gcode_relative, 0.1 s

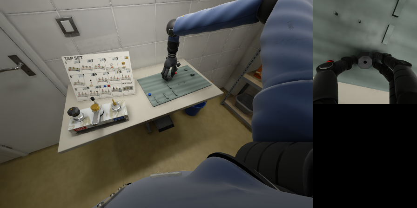R 833 -344 39, -1 2 -100, -38 92 2, 45, tips 0 -34 176, 15 33 178, -15 33 178. Base. Camera 131 -28 591, 62 -18 -77, -28 -96 0

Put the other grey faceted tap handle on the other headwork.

G91 G1 X-5.6 Y9.9 Z4.7 A0.0 B0.0 C0.0 S30.3
